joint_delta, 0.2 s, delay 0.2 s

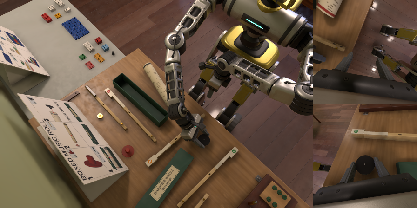R joints 71 2 -90 45 -58 59 -78, 505 115 811, -18 68 -71, 97 25 0, 52. L joints 100 17 -106 118 -87 74 14, 313 13 887, 0 0 -100, -100 -8 0, 68. Torso joints 376. Base. Camera 920 152 1805, -37 -27 -89, -65 76 3

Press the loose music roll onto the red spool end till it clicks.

R571541507600497508600490 L506452525461525515508500
